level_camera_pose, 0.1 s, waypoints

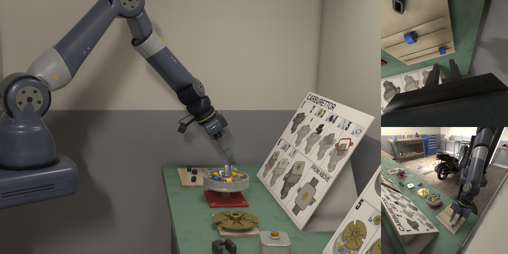R 123 386 1505, 53 84 6, -12 0 99, 27. Camera 1276, 0 20 98, 100 -2 0
R531597626553584506488500599027

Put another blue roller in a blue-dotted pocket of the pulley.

R531598627553584507488500599027
